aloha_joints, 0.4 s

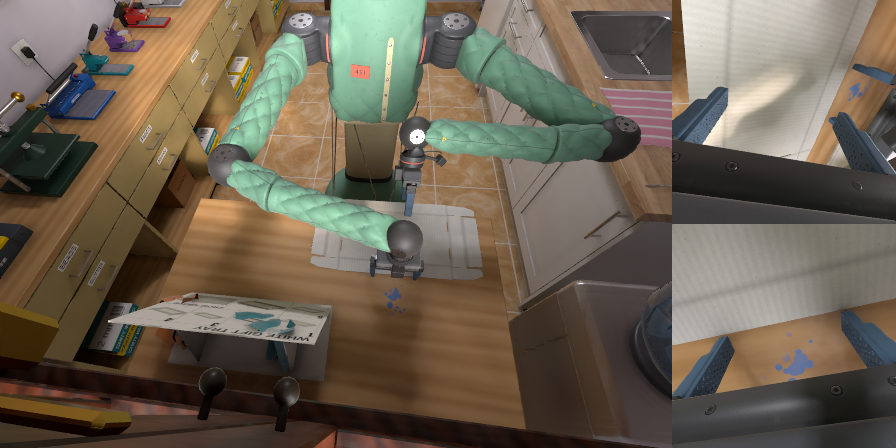R joints 84 17 -90 90 -96 88 -107, 785 103 25, 0 0 -100, 0 100 0, 110. L joints 83 49 -87 141 55 -93 1, 585 130 97, 50 0 -87, 87 0 50, 108. Torso joints 582. Base. Camera 1145 20 868, -52 -10 -85, -11 99 -5
[1.451, 0.860, -1.520, 2.464, 0.961, -1.618, 0.011, 0.98, 1.468, 0.298, -1.567, 1.575, -1.681, 1.541, -1.863, 1.00, 0.582, 0.000, 0.000, 0.000]

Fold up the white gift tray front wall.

[1.449, 0.859, -1.519, 2.451, 0.958, -1.611, 0.000, 0.98, 1.468, 0.298, -1.567, 1.575, -1.681, 1.541, -1.863, 1.00, 0.582, 0.000, 0.000, 0.000]
